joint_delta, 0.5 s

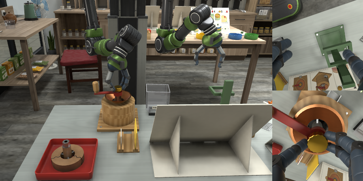R joints -33 6 110 -42 -109 -108, 459 -57 919, 0 1 -100, -56 83 1, 27, tips 0 -24 145, 12 20 147, -12 20 146. L joints 21 -7 139 -28 -101 -147, 364 382 999, 0 -1 -100, 40 92 -1, 92, tips 0 55 146, 12 -54 147, -12 -54 147. Torso joints 656. Base. Camera 1419 -36 1356, -90 6 -43, 6 100 1

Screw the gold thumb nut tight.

R499505494493481522505t500497500i500503500m500503500 L500500500500500500501t500500500i500500500m500500500 B500500500
